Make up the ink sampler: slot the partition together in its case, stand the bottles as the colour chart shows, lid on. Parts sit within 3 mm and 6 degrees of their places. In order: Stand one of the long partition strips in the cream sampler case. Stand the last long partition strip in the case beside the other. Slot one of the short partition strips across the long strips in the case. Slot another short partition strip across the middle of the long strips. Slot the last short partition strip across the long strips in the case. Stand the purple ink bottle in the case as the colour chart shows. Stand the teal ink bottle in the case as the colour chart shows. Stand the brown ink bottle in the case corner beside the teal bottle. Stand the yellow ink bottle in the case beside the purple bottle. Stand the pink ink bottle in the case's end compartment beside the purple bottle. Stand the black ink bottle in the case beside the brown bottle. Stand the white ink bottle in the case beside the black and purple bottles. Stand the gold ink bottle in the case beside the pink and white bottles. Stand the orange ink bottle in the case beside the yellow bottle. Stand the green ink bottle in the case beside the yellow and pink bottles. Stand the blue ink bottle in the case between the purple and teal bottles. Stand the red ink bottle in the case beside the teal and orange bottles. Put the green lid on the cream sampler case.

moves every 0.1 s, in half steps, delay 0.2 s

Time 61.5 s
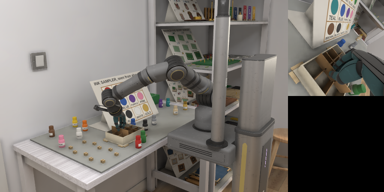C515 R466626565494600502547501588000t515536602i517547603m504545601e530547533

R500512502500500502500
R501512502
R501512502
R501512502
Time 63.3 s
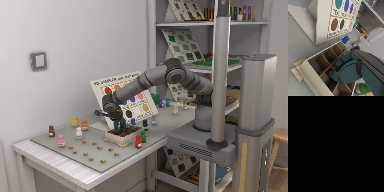C515 R466632564493600502547501588000t515535603i517548603m504545601e529550532

R501484502t499492501i500507501m500507502
R501464504500502500500t499485501i500513501m500514503
R504434509500500500500t498485502i500512502m499512504
R508408518500498500500t499489501i500507501m499509502
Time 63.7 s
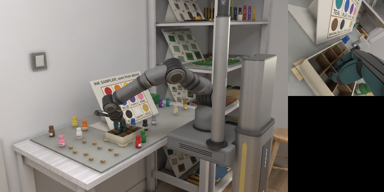C515 R466632564493600502547501588005t515532603i517551603m504549601e529549532

R518394542500494498500m499504502
R530396570500488498500i500501500
R541414597500484498500
R551434616500480498500m500501500
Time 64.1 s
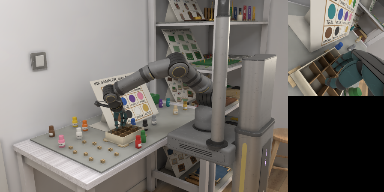C515 R467619567493600502546501589032t513517605i517562605m503561605e533543534

R555450625501478496500
R557456630501476496500
R557460632501476496500
R559462633500476498500
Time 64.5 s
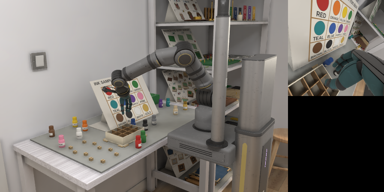C515 R474607584494600501537501593034t513516605i517563605m503563605e542532542

R559462633500478498500
R557462632500478498500
R557460632502478499500
R557460632502476499500
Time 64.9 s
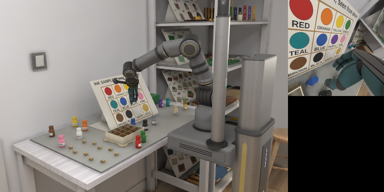C515 R483600605495600501524500597034t513516605i517563605m503563605e550525552

R557460632502476499500
R559462633500476498500
R556462634500478498500
R557460632500478498500
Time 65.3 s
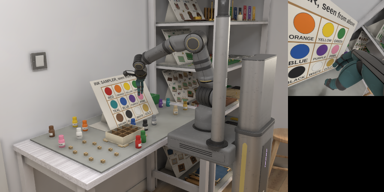C515 R492594626496600501511500599034t513516605i517563605m503563605e557521561

R557460632502476499500
R559460633502476499500
R558460635502476499500
R558464635502476499500
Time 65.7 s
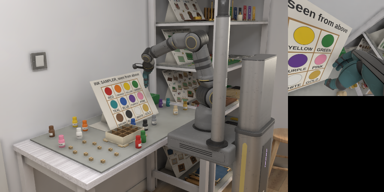C515 R501588647497600500498500600034t513516605i517563605m503563605e558521566

R558478635502476499500
R558498635500476498500
R555528630500478498500
R552558621500478498500
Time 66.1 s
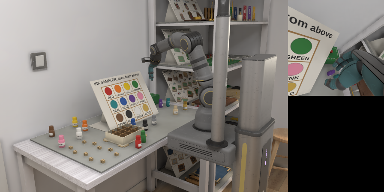C515 R510582669498600500485500599034t513516605i517563605m503563605e553523575

R545588605502480500500
R541606591502484500500
R535616579502486500500
R530618568500488500500
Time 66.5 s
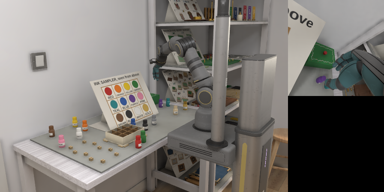C515 R518589689500600500473500596034t513516605i517563605m503563605e549530590

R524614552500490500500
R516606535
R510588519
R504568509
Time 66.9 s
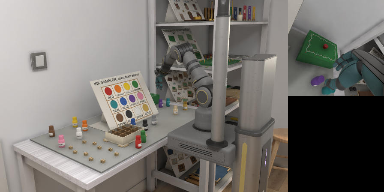C515 R523607701500600500466500594034t513516605i517563605m503563605e549539603

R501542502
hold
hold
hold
